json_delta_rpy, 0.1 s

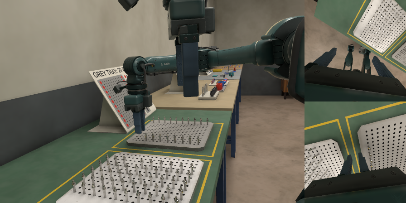R 520 -252 76, 0 0 -100, -32 -95 0, 20. L 397 126 268, 0 0 -100, 0 -100 0, 110. Base. Camera 436 520 319, 5 -98 -19, -100 -4 -7

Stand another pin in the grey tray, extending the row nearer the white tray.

{"right": {"position": {"x": 4.4, "y": 20.3, "z": -1.1}}}
